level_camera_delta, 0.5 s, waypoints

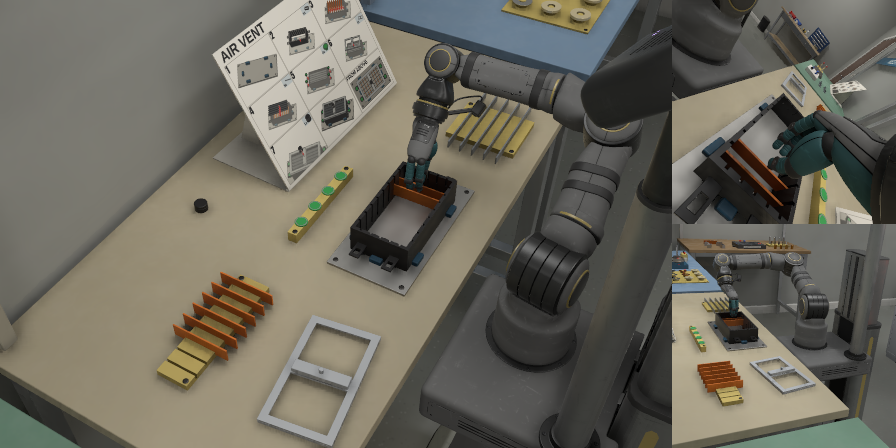R 135 988 1080, -4 100 -6, -47 -7 -88, 11, tips 13 28 105, 20 51 106, 5 52 105. Base. Camera 1922, -1 71 70, 100 2 0

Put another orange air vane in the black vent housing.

R410474422501500499501t500499500i500500500m500500500 B501500500
